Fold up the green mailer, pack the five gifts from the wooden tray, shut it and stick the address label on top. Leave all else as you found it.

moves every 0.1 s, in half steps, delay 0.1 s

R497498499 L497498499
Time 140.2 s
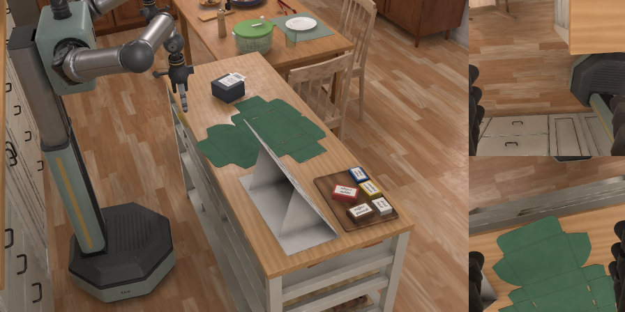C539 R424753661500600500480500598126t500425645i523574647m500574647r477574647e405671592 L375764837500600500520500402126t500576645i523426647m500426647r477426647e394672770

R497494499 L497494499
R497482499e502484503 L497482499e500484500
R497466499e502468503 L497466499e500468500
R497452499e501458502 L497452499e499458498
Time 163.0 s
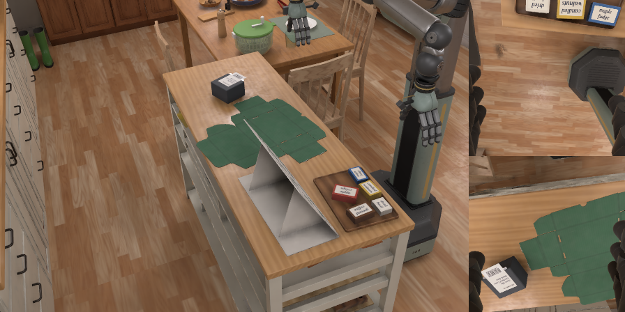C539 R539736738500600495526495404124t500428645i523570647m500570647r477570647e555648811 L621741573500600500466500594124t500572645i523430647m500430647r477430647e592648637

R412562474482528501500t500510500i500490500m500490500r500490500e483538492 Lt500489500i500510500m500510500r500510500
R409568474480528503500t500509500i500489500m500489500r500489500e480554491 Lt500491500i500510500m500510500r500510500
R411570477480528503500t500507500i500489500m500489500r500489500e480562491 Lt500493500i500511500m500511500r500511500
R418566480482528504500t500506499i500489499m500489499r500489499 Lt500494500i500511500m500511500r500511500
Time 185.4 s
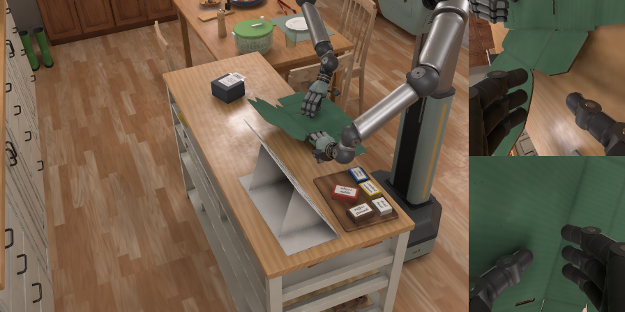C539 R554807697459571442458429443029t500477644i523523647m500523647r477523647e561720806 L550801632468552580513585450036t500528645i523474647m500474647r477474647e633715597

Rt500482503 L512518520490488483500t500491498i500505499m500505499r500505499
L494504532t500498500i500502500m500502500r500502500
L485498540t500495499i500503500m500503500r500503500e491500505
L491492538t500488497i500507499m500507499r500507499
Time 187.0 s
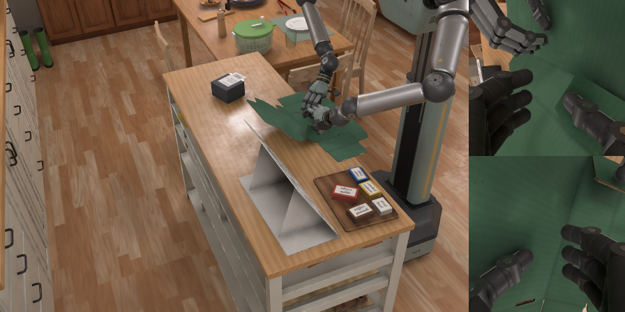C539 R554807697459571442458429443028t500477644i523523647m500523647r477523647e561720806 L550795668469557576522582447030t500526645i523477646m500477646r477477646e641719596

L481520511t500499500
L496500500t500499500
L509476488
R500514507 L520452479
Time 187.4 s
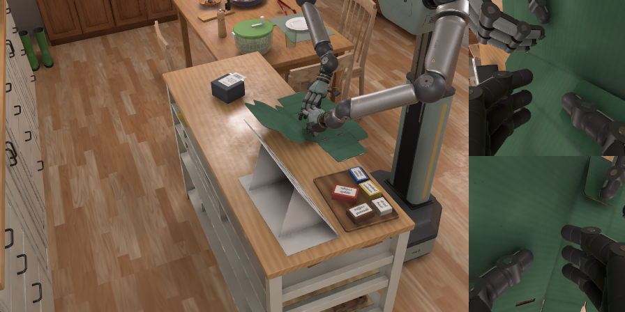C539 R554807697459571442458429443028t500477644i523523647m500523647r477523647e561720806 L548797669468557576522582447029t500524645i523477646m500477646r477477646e637721599

R501506506501496502500 L539428476e546460456
R504498507501494502500 L561420484503498501500e566456450
R509490506501492502500 L585440505504490502500t500501500
R510488505501486502500 L607468526506478506500
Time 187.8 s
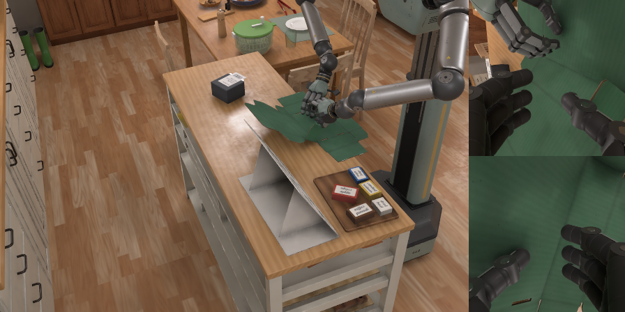C539 R554806697460571441460429442033t500472645i523523647m500523647r477523647e561719807 L557783665466557575523582448029t500524645i523477646m500477646r477477646e646714591

R507492503505472501500t500490502 L618494543510466508500
R500498500512460500500t500494501 L617514550512458512500
R492504498515452498500t500498501e467452485 L614530560513452513500
R487506498515448498500t500501500 L608538565514448515500e589540530
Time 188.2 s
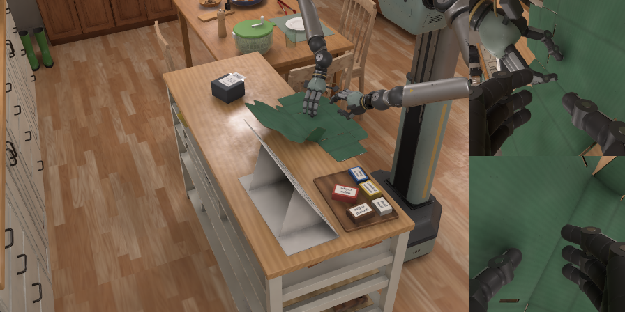C539 R554804696477575438478434428040t500465647i523523647m500523647r477523647e557710807 L584784676440548564530588463030t500525645i523477646m500477646r477477646e680713587

R486506499515446498500t500503500 L601546570516444514500
R486504497516446500500t500504499 L597554570513444513500
R488502496516446500500t500504499 L575568557509456511500
R490502495515446498500t500505499e470460436 L548580544505470509500
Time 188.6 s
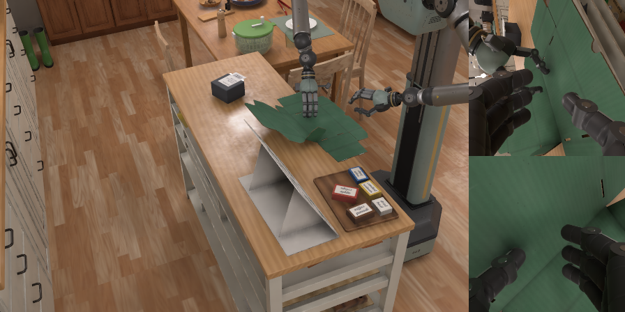C539 R552805695499581441505442419036t500469646i523523647m500523647r477523647e552704802 L602793688418537544533593482030t500525645i523477646m500477646r477477646e692726598

R490500492515450498500t500505499 L520586530
R490500492513456499500t500505499 L500580519501496502500
R495510496509476499500 L474548504
R502520499 L458520497
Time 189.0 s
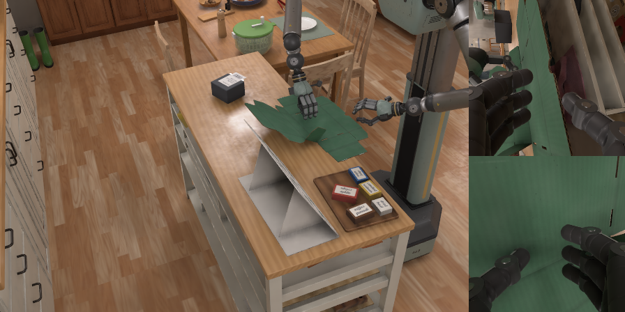C539 R550806694519586453532449420031t500474645i523523647m500523647r477523647e547697788 L604810693413534536531594487030t500525645i523477646m500477646r477477646e696740613

R504522502 L458506497499500498500
R504522502t500498501 L465502500
R504520500t500495502 L481502500
Rt500492504 L493500497e488502496
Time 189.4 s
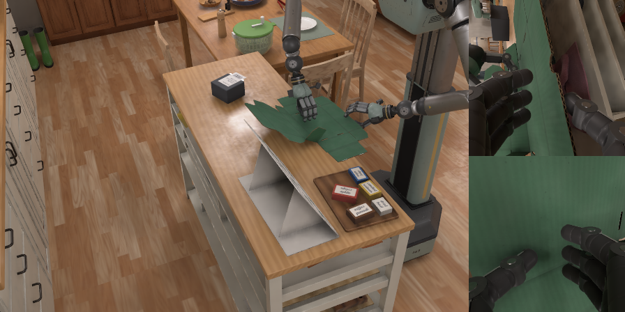C539 R549809695519587454533450420023t500483642i523523647m500523647r477523647e547698786 L595812693413534536531594487030t500525645i523477646m500477646r477477646e691743615

R507514496t500489504
Rt500487505
Rt500485505
Rt500484506
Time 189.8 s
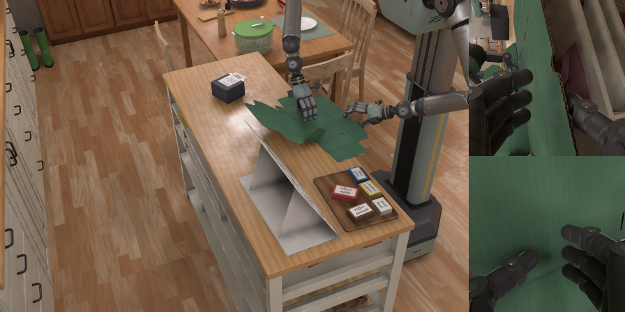C539 R549809695519587454533451420022t500483642i523523647m500523647r477523647e547698785 L595812692413534536532594487030t500525645i523477646m500477646r477477646e690743614

Rt500482506 L500500500
Rt500481506
Rt500480506
Rt500479506
Rt500478505 L500500500
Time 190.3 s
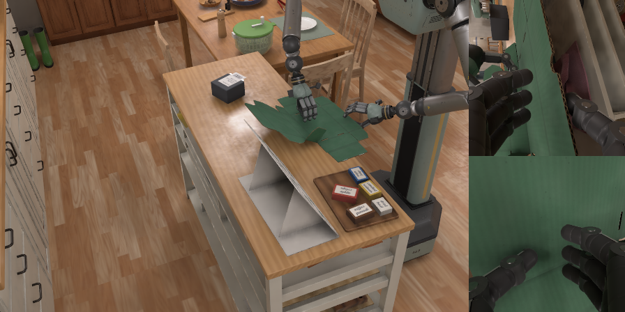C539 R549808694519587454533451420024t500481643i523523647m500523647r477523647e547698785 L595812692413534536532594487030t500525645i523477646m500477646r477477646e690743614

Rt500477505
Rt500477505 L500486500499500498500
Rt500476505 L497466499497500495500
Rt500475505 L489448497497500490500
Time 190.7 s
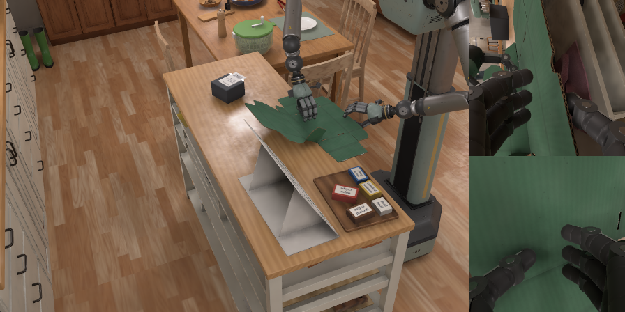C539 R549808694519587454533451420025t500480644i523523647m500523647r477523647e547698785 L595811692413535536532594487030t500525645i523477646m500477646r477477646e690743614

Rt500475504 L478436495495500489500
Rt500475504 L464436491495500489500t500496499
Rt500474504 L449444486495500489500t500493499
L440458483495500489500t500491499
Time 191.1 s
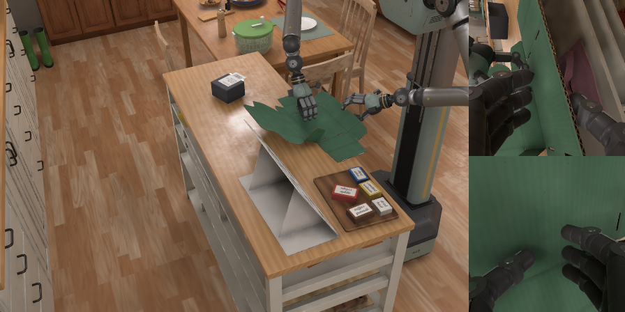C539 R549807694519587454533450420026t500479644i523523647m500523647r477523647e546698785 L592800691417544534540590483036t500531646i523477646m500477646r477477646e689738608

L434472480495500489500t500490499
R506524506499500498500 L435488474495500489500t500488498
L441504468495500489500t500489498e454490481
L451518466495500491500t500490498e459492487
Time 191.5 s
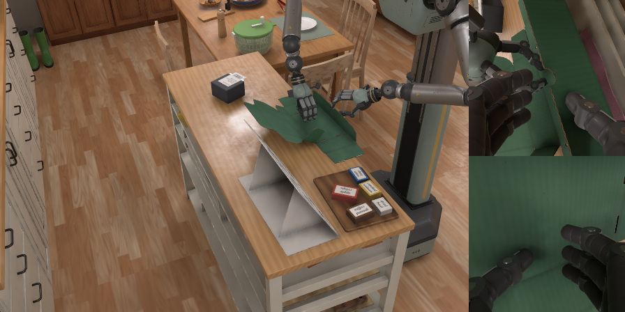C539 R549808693519587454534450420027t500478644i523523647m500523647r477523647e547698785 L578794686422554533550584480031t500526645i523477646m500477646r477477646e679736603

L461522470497498495500e471496494
L476518480498500497500
L489510490t500500501
Lt500503501
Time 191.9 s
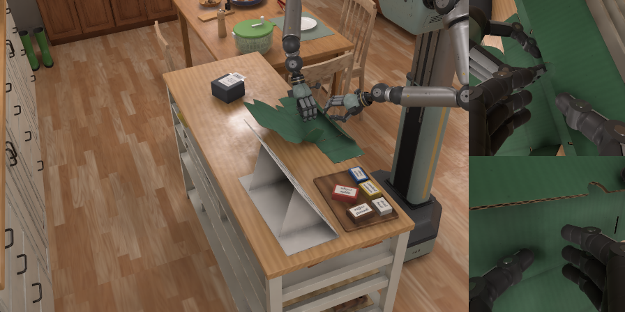C539 R549808693519587454534450420027t500478644i523523647m500523647r477523647e547698785 L572798682425557532553582479022t500517643i523477646m500477646r477477646e675735602

Rt500476503 L492504495498498501500t500506502
Lt500508502
R508522509 Lt500509502
L494506494t500510502
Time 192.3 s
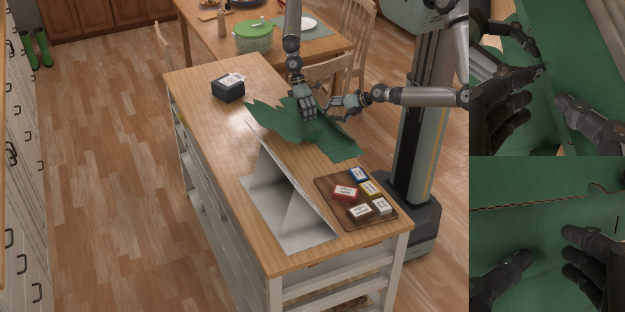C539 R549808693519587454534450420027t500478643i523523647m500523647r477523647e547698785 L572798681424557532553582479022t500517643i523477646m500477646r477477646e675735602

Rt500476504 Lt500511503
Lt500512503
Lt500513503
Lt500514504
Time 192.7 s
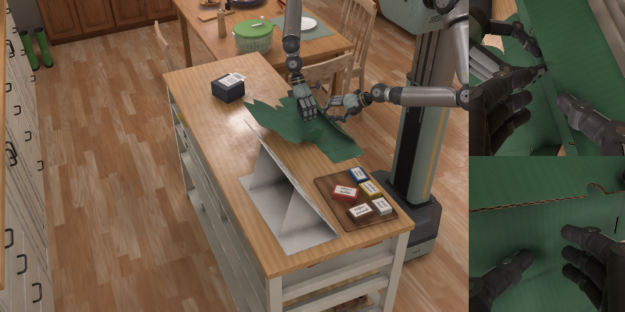C539 R549808693519586453534450420028t500478643i523523647m500523647r477523647e547698785 L572797682424557532553582479024t500519643i523477646m500477646r477477646e675735602

Lt500514504
Lt500515504
Lt500515504
Lt500516504
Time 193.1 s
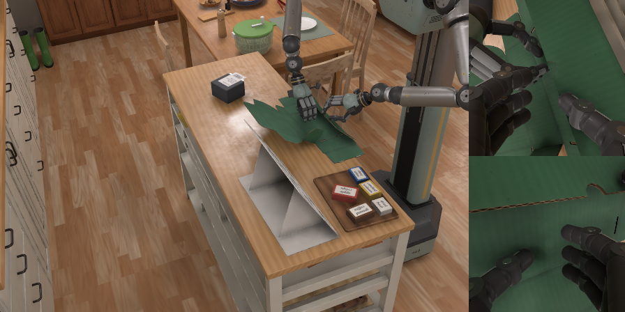C539 R549808693519586453534450420028t500478643i523523647m500523647r477523647e547698785 L572797681424557532553582479026t500521644i523477646m500477646r477477646e675735602

Lt500517503
Lt500517503
Rt500476505 Lt500517503
Lt500518503
hold
Lt500518503
Lt500518503
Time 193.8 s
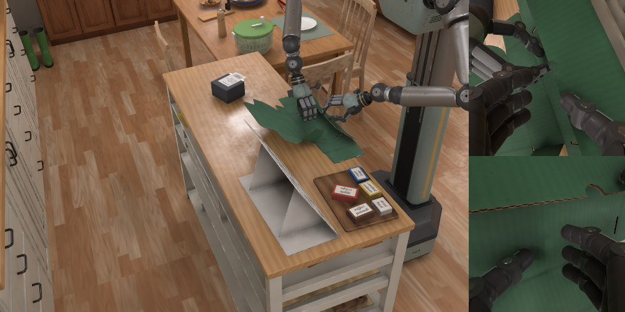C539 R549808693519586453534450420028t500478644i523523647m500523647r477523647e547698785 L572797682424557532552582479028t500523644i523477646m500477646r477477646e675735602

Lt500519503
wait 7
Lt500517503
hold
hold
Rt500477504
Lt500517504
Lt500516504
hold
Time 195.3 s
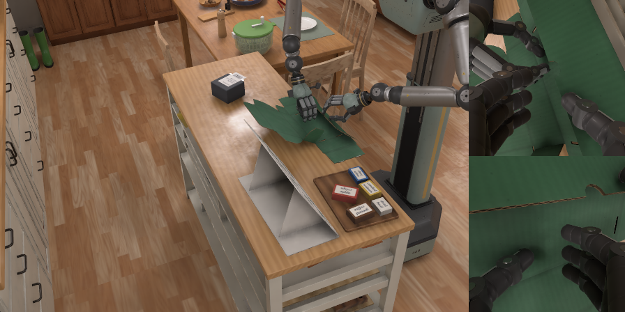C539 R549808693519586453534450420028t500478644i523523647m500523647r477523647e547698785 L571797681424557532552582479029t500524644i523477646m500477646r477477646e675735602

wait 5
Lt500515502
hold
hold
hold
hold
L511508495499506498500
L530498496500516500500
L548492490502528503500
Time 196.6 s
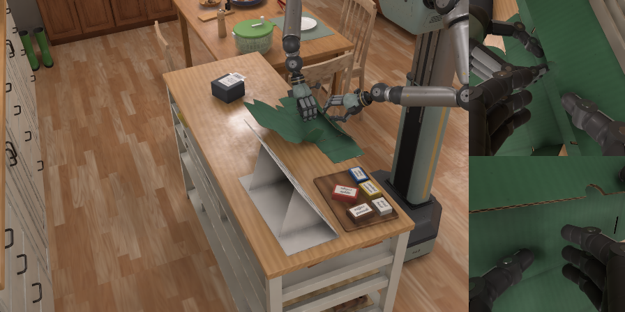C539 R549808693519586453534450420028t500478644i523523647m500523647r477523647e547698785 L573797681425557533553582478031t500526645i523477646m500477646r477477646e675734601

L564490482503542505500t500506501
L571498471503550505500t500501500
L570506465505554504500t500497499
L563514454504554502500t500491499
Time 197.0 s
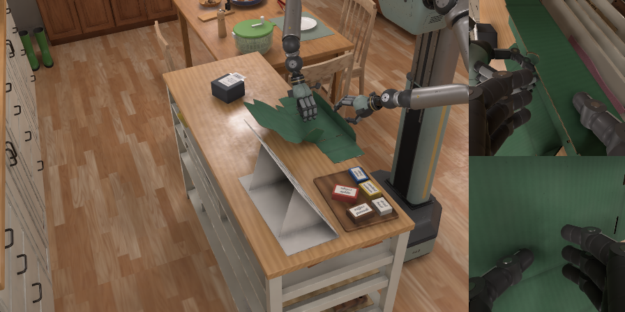C539 R549808693519587454534450420028t500478644i523523647m500523647r477523647e547698785 L585795678435554553542584466041t500536647i523477646m500477646r477477646e680721592

L554518443504554502500t500490498
L545516442504546502500t500491498
L537510449505536501500t500494499
Rt500477504 L525506468503524501500
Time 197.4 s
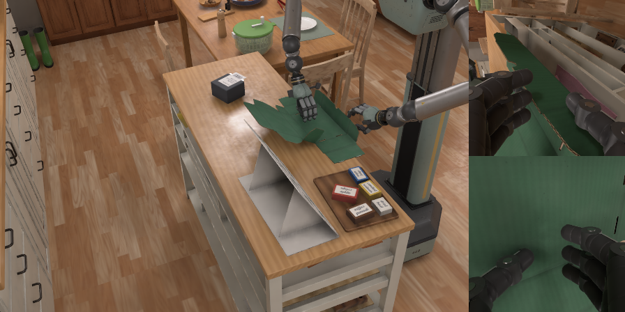C539 R549808693519587454534450420028t500478644i523523647m500523647r477523647e547698785 L598798667458551575524586455033t500528645i523477646m500477646r477477646e680711586

L512504488
Rt500478503
hold
hold
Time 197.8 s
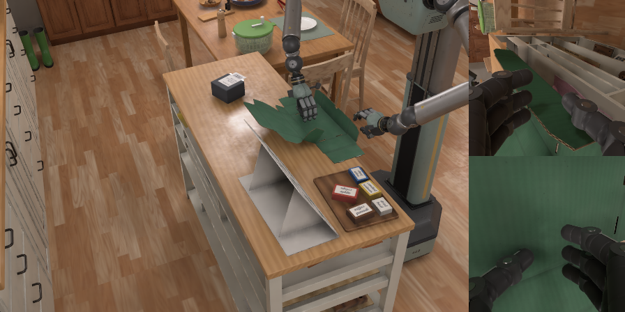C539 R549808693519587454534450420028t500478644i523523647m500523647r477523647e547698785 L601799663466550580519587454030t500525645i523477646m500477646r477477646e679709586

hold
hold
L498498504
hold
hold
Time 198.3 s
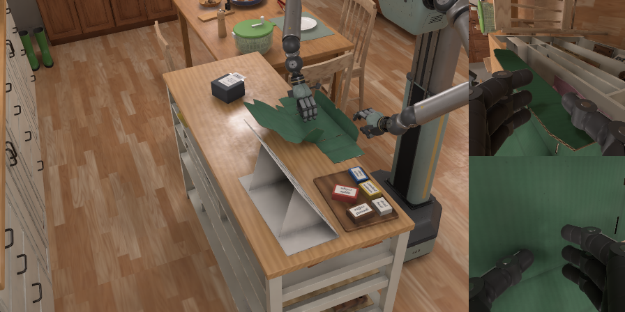C539 R549808693519587454534450420028t500478643i523523647m500523647r477523647e547698785 L601799663466550580519587454029t500525645i523477646m500477646r477477646e679709586

Rt500477505 L497500499500502500500
L486500488500504500500
L468498475500506500500
L452496471500506500500
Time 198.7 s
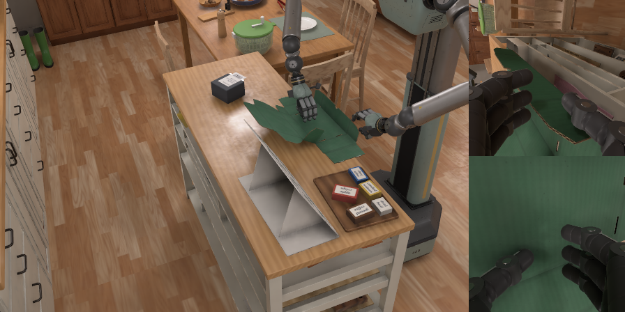C539 R549808693519587454534450420028t500477643i523523647m500523647r477523647e547698785 L599799661468550581518587454029t500525645i523477646m500477646r477477646e677710586

L440492475
L437492489499502498500
Rt500478505 L435492505
L440494525
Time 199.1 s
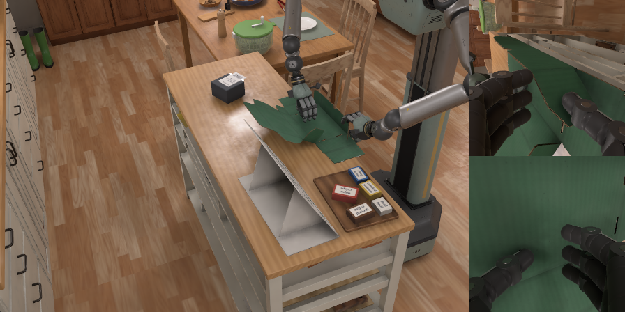C539 R549808693519587454534450420028t500478643i523523647m500523647r477523647e547698785 L584797657470550581517587453030t500525645i523477646m500477646r477477646e667714587

L448496541e454520514
L461500554e460520515
L473504563
L494506567
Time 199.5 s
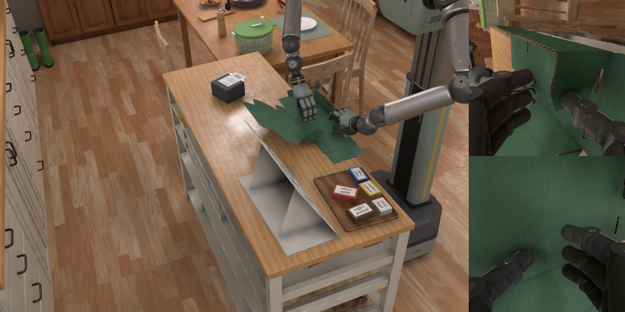C539 R549808693519587454534450420027t500478644i523523647m500523647r477523647e547698785 L576797666471550581517587453030t500525645i523477646m500477646r477477646e660717590

L512506565
L524508555
L530512542
Rt500476505 L519508524
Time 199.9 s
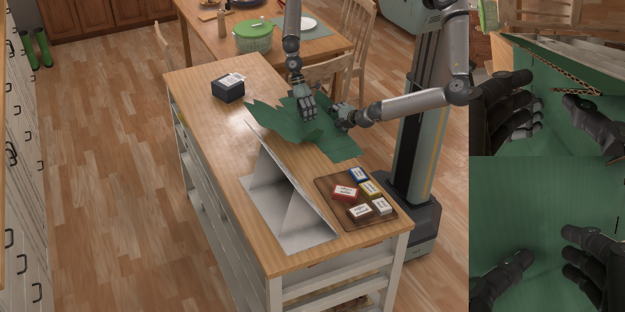C539 R549808693519587454534450420027t500478644i523523647m500523647r477523647e547698785 L579799679470550581517586453030t500525645i523477646m500477646r477477646e660722593

Rt500476504 L506500506
L489490486
L477478467500498500500
L474456453495490499500
